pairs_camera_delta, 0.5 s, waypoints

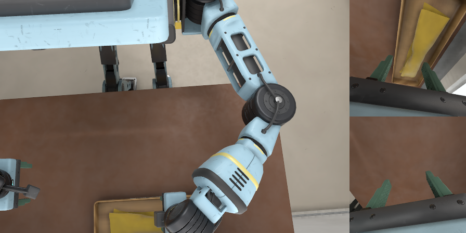R -388 173 755, 0 20 98, 5 98 -20, 77. L -24 250 749, -25 22 94, 5 98 -21, 65. Base. Camera 893, 0 -20 -98

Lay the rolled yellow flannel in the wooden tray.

R: position x=+0 y=+0 z=-1 rotation rx=-0.1 ry=+0.0 rz=+0.0 | L: position x=+77 y=-96 z=-23 rotation rx=+0.4 ry=+0.1 rz=+0.2 grip=+13
